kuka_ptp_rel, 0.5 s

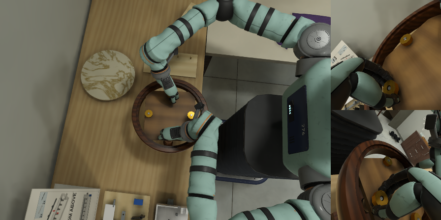R joints 77 45 -62 80 148 -100 -45, 482 -92 987, 0 0 -100, -55 83 0, 23, tips 12 20 105, 21 56 106, 6 54 106. L joints 92 44 -82 117 91 -112 145, 466 61 988, 0 0 -100, -97 -24 0, 23, tips 13 -22 105, 21 -58 106, 6 -58 107. Torso joints 265. Base. Camera 484 191 1841, 1 -25 -97, -99 -11 2

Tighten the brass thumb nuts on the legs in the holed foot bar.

R: PTP_REL {A1 -0.62, A2 14.54, A3 -6.48, A4 25.55, A5 -40.03, A6 39.97, A7 52.76}
R: GRIP(5.9)
R: SET_thumb({thumb_x 2.4, thumb_y 8.6, thumb_z -3.8})
R: SET_index({index_x -0.7, index_y -6.1, index_z -1.7})
R: SET_middle({middle_x -1.1, middle_y -4.6, middle_z -1.6})
L: PTP_REL {A1 -14.21, A2 11.89, A3 12.97, A4 0.12, A5 -9.28, A6 41.48, A7 -81.82}
L: GRIP(7.5)
L: SET_thumb({thumb_x 1.1, thumb_y -11.9, thumb_z -3.0})
L: SET_index({index_x -1.2, index_y 7.2, index_z -1.8})
L: SET_middle({middle_x -0.1, middle_y 6.1, middle_z -2.2})
